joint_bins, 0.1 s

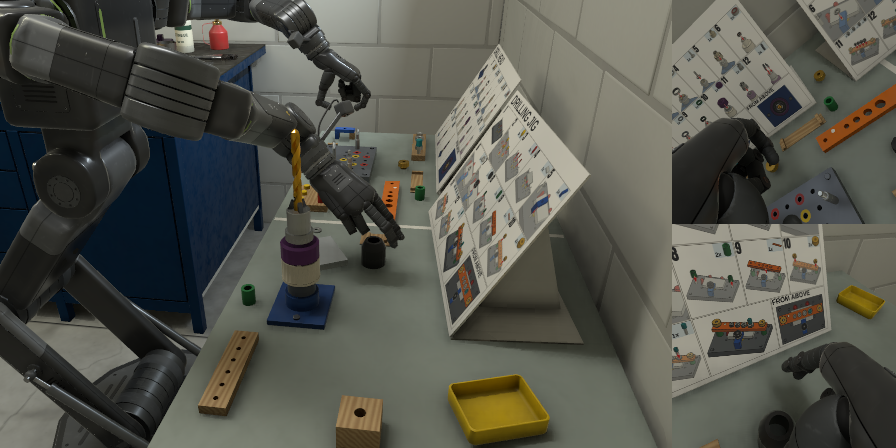R joints 85 28 -113 102 32 -76 152, 536 -100 877, 35 32 -88, 67 -74 0, 96, tips 15 -12 123, 24 104 125, 6 105 126, -10 40 66, -21 39 60. L joints 76 71 -81 126 51 -68 62, 432 274 971, 0 -1 -100, -100 0 0, 33, tips 15 -14 108, 16 -80 109, 6 -44 74, -10 -41 66, -22 -40 60. Torso joints 328. Base. Camera 595 -978 1334, -13 88 -46, 99 14 -1

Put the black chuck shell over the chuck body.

128 128 128 128 128 127 128 246 128 133 128 128 125 128 128 125 128 128 128 128 128 128 128 128 128 128 128 128 128 128 87 128 128 128 128 128 128 128 128 128 128 128 128 128 128 128 128 128 128 128
